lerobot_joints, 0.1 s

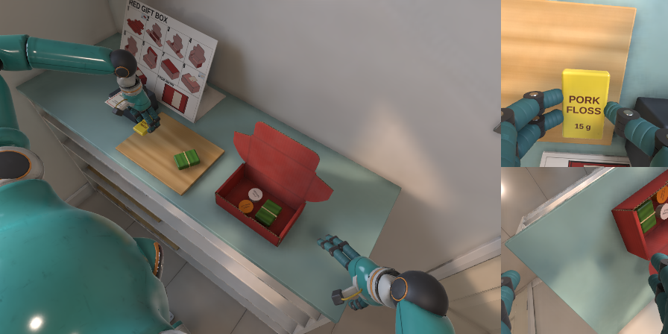R joints 106 112 -86 119 119 -63 -44, 422 -343 988, 20 36 -91, 34 85 41, 126, tips 0 -75 145, 12 74 147, -12 74 147. L joints 89 99 -76 115 97 -75 -45, 428 387 902, 4 0 -100, -13 99 0, 38, tips 0 27 145, 12 -28 146, -12 -28 146. Torso joints 432. Base. Camera 129 -282 1645, 46 34 -82, 67 -74 7
{"right_j1.pos": 106.0, "right_j2.pos": 112.1, "right_j3.pos": -86.4, "right_j4.pos": 118.5, "right_j5.pos": 119.3, "right_j6.pos": -62.7, "right_j7.pos": -43.6, "right_grip.pos": 100, "right_thumb_x.pos": 0.0, "right_thumb_y.pos": -74.9, "right_thumb_z.pos": 145.4, "right_index_x.pos": 11.5, "right_index_y.pos": 73.9, "right_index_z.pos": 146.9, "right_middle_x.pos": -11.5, "right_middle_y.pos": 73.7, "right_middle_z.pos": 146.8, "left_j1.pos": 88.9, "left_j2.pos": 99.0, "left_j3.pos": -75.7, "left_j4.pos": 115.1, "left_j5.pos": 96.6, "left_j6.pos": -74.7, "left_j7.pos": -45.1, "left_grip.pos": 30, "left_thumb_x.pos": 0.0, "left_thumb_y.pos": 27.5, "left_thumb_z.pos": 144.6, "left_index_x.pos": 11.5, "left_index_y.pos": -27.9, "left_index_z.pos": 146.3, "left_middle_x.pos": -11.5, "left_middle_y.pos": -28.0, "left_middle_z.pos": 146.0, "t1.pos": 432.2, "forward.pos": 0.0, "left.pos": 0.0, "turn_left.pos": 0.0}

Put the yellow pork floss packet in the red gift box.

{"right_j1.pos": 106.0, "right_j2.pos": 112.0, "right_j3.pos": -86.4, "right_j4.pos": 118.5, "right_j5.pos": 119.3, "right_j6.pos": -62.7, "right_j7.pos": -43.6, "right_grip.pos": 100, "right_thumb_x.pos": 0.0, "right_thumb_y.pos": -74.9, "right_thumb_z.pos": 146.0, "right_index_x.pos": 11.5, "right_index_y.pos": 74.3, "right_index_z.pos": 146.7, "right_middle_x.pos": -11.5, "right_middle_y.pos": 74.1, "right_middle_z.pos": 146.6, "left_j1.pos": 88.9, "left_j2.pos": 98.7, "left_j3.pos": -75.6, "left_j4.pos": 115.2, "left_j5.pos": 96.5, "left_j6.pos": -74.8, "left_j7.pos": -44.8, "left_grip.pos": 18, "left_thumb_x.pos": 0.0, "left_thumb_y.pos": 7.0, "left_thumb_z.pos": 138.0, "left_index_x.pos": 11.5, "left_index_y.pos": -10.4, "left_index_z.pos": 141.3, "left_middle_x.pos": -11.5, "left_middle_y.pos": -10.0, "left_middle_z.pos": 140.9, "t1.pos": 432.2, "forward.pos": 0.0, "left.pos": -0.1, "turn_left.pos": 0.0}
